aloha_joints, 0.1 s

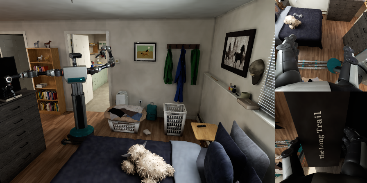R joints 83 97 -86 52 -86 83 -105, 332 -855 1135, 8 -5 -100, -50 -87 0, 113, tips 0 -67 146, 23 64 147, 0 64 147, -23 63 147. L joints 55 108 10 105 -46 91 -90, 279 391 1612, 70 -42 -58, -52 -86 -1, 126, tips 0 76 145, 23 -74 147, 0 -74 147, -23 -74 147. Torso joints 853. Base. Camera 2867 -8 1843, -89 35 -30, 37 93 0
[0.954, 1.878, 0.170, 1.835, -0.795, 1.581, -1.572, 1.00, 0.000, 0.076, 0.145, 0.023, -0.074, 0.147, 0.000, -0.074, 0.147, -0.023, -0.074, 0.147, 1.449, 1.695, -1.500, 0.915, -1.509, 1.451, -1.830, 0.89, 0.000, -0.067, 0.146, 0.023, 0.064, 0.147, 0.000, 0.064, 0.147, -0.023, 0.063, 0.147, 0.853, 0.000, 0.000, 0.000]

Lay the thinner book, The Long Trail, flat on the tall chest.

[0.956, 1.878, 0.169, 1.835, -0.796, 1.582, -1.572, 1.00, 0.000, 0.076, 0.145, 0.023, -0.074, 0.147, 0.000, -0.074, 0.147, -0.023, -0.074, 0.147, 1.448, 1.695, -1.499, 0.917, -1.511, 1.449, -1.830, 0.79, 0.000, -0.066, 0.146, 0.023, 0.064, 0.148, 0.000, 0.064, 0.148, -0.023, 0.063, 0.148, 0.853, 0.000, 0.000, 0.000]
